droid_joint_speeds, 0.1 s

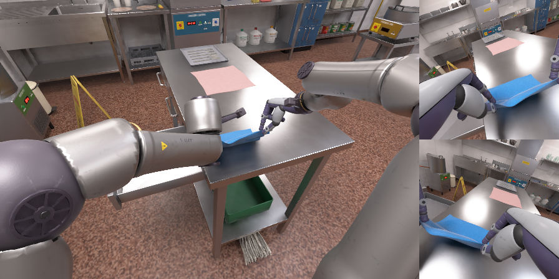R joints 16 10 100 13 32 -21, 491 -385 994, 4 33 -94, 100 -8 2, 0, tips 18 38 137, 23 55 138, 6 32 80, -11 28 71. L joints -51 43 100 -69 33 110, 492 -205 992, 2 -30 -95, -100 -4 -1, 0, tips 16 -42 138, 23 -57 139, 6 -34 92, -11 -28 71. Camera 48 -28 1449, 68 -24 -69, -34 -94 0

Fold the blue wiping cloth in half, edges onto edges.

[0.00, 0.03, -0.04, 0.00, 0.01, 0.01, 1.00, 0.000, 0.000, 0.000, 0.000, 0.000, 0.000, 0.000, 0.000, 0.000, 0.000, 0.000, 0.000, 0.02, 0.02, -0.03, 0.00, -0.01, -0.02, 1.00, 0.000, 0.000, 0.000, 0.000, 0.000, 0.000, 0.000, 0.000, 0.000, 0.000, 0.000, 0.000]
